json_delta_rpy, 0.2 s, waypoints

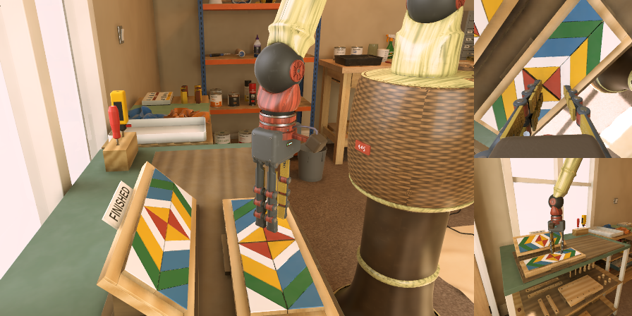R 568 211 89, 0 0 -100, -86 -51 0, 40. Base. Camera 837 759 445, -31 -88 -37, -94 34 -1

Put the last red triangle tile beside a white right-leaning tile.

{"arm": {"position": {"x": -9.4, "y": 1.7, "z": 49.1}, "rotation": {"roll": 0.0, "pitch": 0.2, "yaw": 0.0}, "grip": 0.61}, "base": {"forward": 0.1, "left": 0.1, "turn_left": 0.0}}
